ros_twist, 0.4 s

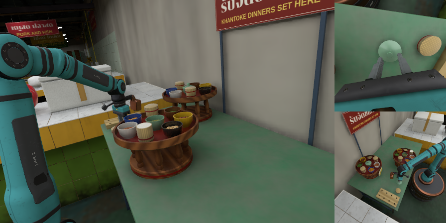R 480 396 65, 0 0 -100, -26 97 0, 40. Base. Camera 233 -664 465, 42 85 -31, 87 -48 -13

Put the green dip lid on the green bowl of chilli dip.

twist: {linear: {x: 0.002, y: -0.003, z: -0.073}, angular: {x: -0.01, y: 0.02, z: 0.02}}
gripper: {position: 0.040}
cmd_vel: {linear: {x: 0.000, y: 0.000}, angular: {z: 0.000}}
